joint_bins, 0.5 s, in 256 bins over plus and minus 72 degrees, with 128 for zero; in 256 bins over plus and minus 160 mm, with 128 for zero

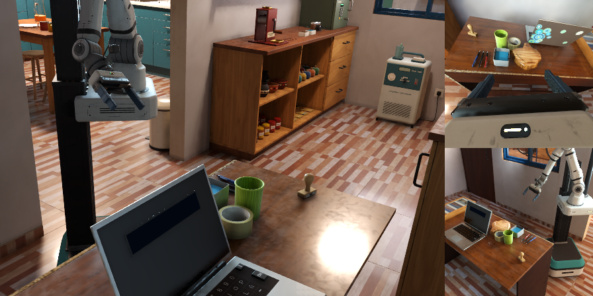R joints 111 18 139 105 47 11, 51 -461 266, 50 -66 -56, -67 -71 23, 110. Torso joints 530. Camera 38 -1756 665, 21 90 -38, 98 -21 5

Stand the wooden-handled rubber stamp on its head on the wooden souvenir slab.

95 137 112 131 103 147 255 128
